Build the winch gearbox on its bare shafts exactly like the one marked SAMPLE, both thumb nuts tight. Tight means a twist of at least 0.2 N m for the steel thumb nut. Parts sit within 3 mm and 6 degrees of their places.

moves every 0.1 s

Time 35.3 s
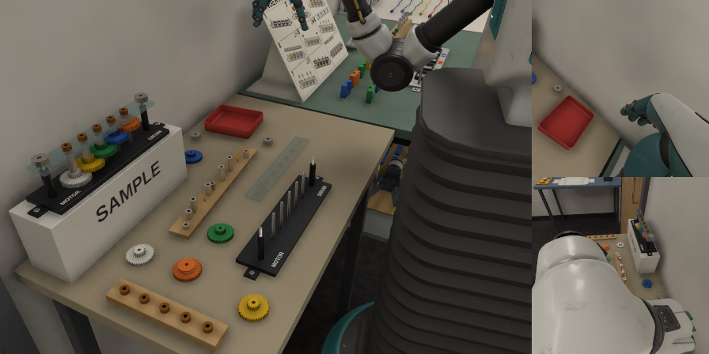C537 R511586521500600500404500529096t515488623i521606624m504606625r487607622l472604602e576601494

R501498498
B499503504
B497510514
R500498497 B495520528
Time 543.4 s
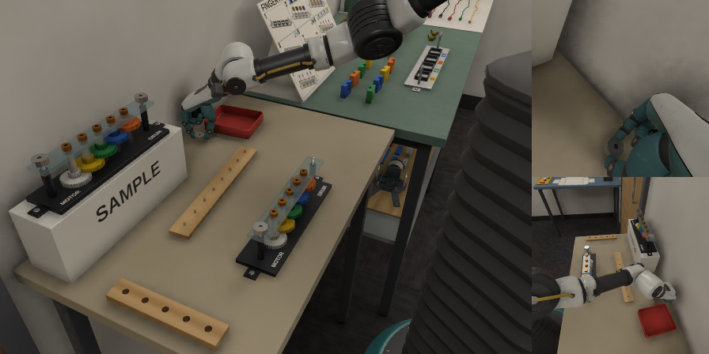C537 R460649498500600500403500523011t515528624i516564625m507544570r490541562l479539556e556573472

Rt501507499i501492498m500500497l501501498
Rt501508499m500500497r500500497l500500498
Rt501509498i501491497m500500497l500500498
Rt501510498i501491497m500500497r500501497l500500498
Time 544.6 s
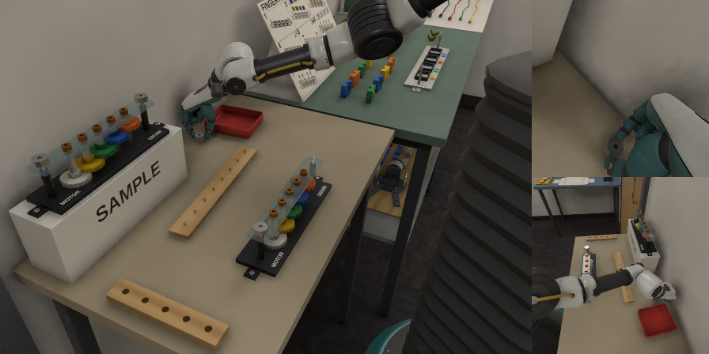C537 R460649498500600500403500523011t515528624i515564625m507545562r490542556l479541551e556573472

R502496499
R502494499
R502492499
R503491499
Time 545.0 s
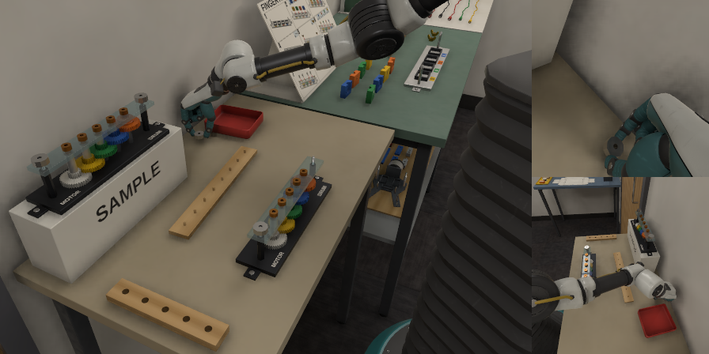C537 R460648498500600500403500523011t515528624i515564625m507545562r490542556l479541551e557574473

R503490499
R503488499
R504487498
R505488498
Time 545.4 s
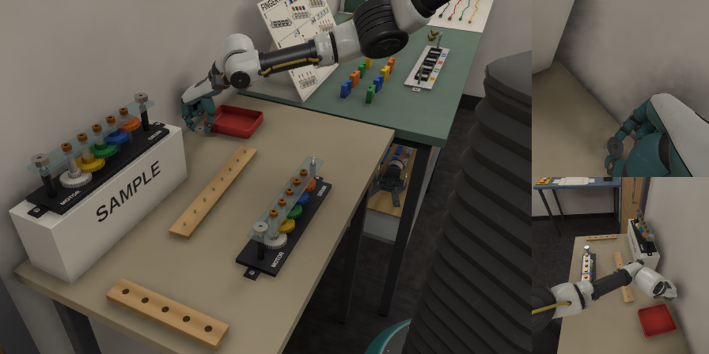C537 R461644498500600500403500523011t515528624i515564625m507545562r490542556l479541551e561575477

R505490497
R505492497
hold
hold
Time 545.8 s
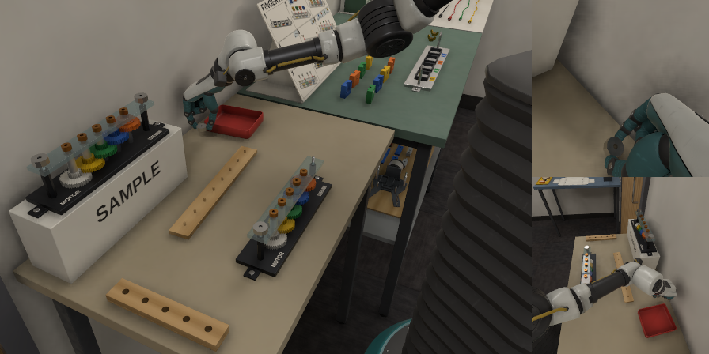C537 R462642497500600500403500523011t515528624i515564625m507545562r490542556l479541551e564575479

Rt500509498i502490497r500501499l500501500
hold
hold
hold
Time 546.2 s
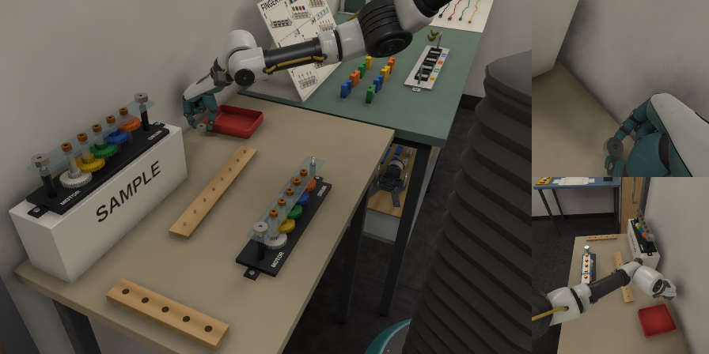C537 R462642497500600500403500523011t515528624i516563625m507545562r490543556l478542551e563575479

hold
R500497500
hold
R501498499
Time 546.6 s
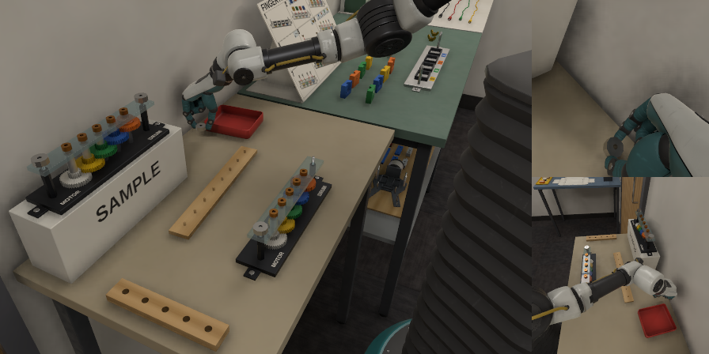C537 R461642497500600500403500523011t515528624i516563625m507545562r490543556l478542551e563575479

hold
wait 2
R502497498
R503496497
R506494496
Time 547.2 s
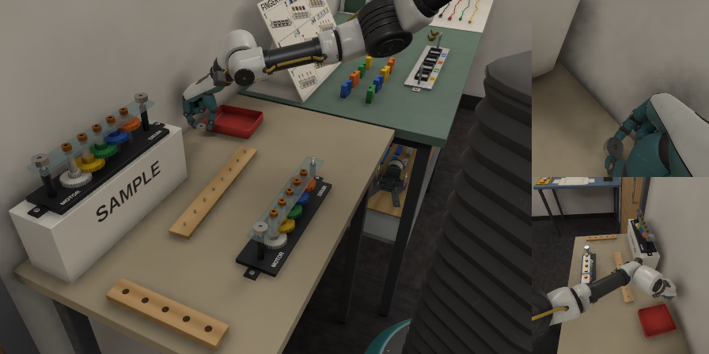C537 R462642497500600500403500523011t515528624i516563625m507545562r490543556l478542551e564575480

R508492495
R510491493
R511489492
R513488491
